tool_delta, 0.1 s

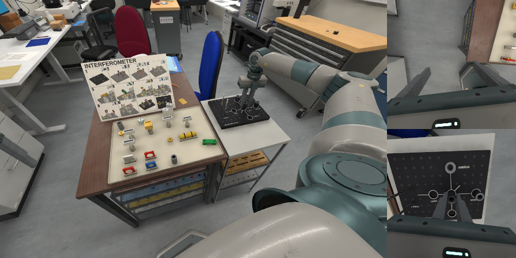R 293 540 681, 0 100 0, 100 0 9, 24. L -541 400 191, 0 100 0, 87 0 50, 128. Camera 1337, 0 74 67, 100 0 0

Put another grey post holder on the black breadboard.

R500499503500500500476 L500500500
